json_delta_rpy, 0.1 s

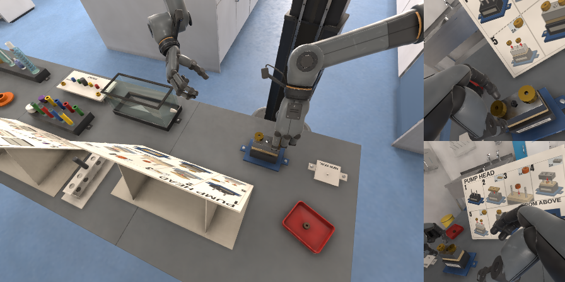R 433 -155 972, -17 82 -55, 98 19 -1, 62, tips 17 7 124, 27 86 124, 6 86 124, -13 40 66. L 432 129 891, -2 1 -100, -93 -36 2, 21, tips 16 -21 123, 26 -72 125, 6 -44 71, -13 -40 62. Base. Camera 783 195 1420, -39 -37 -85, -58 81 -8

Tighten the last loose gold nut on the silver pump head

{"right": {"grip": 0.65}, "left": {"position": {"x": 0.4, "y": -0.1, "z": -0.3}, "rotation": {"roll": 0.2, "pitch": -0.3, "yaw": 11.5}, "grip": 0.11, "thumb": {"thumb_x": -0.7, "thumb_y": 1.5, "thumb_z": 0.0}, "index": {"index_x": -0.7, "index_y": 2.6, "index_z": -0.7}}}
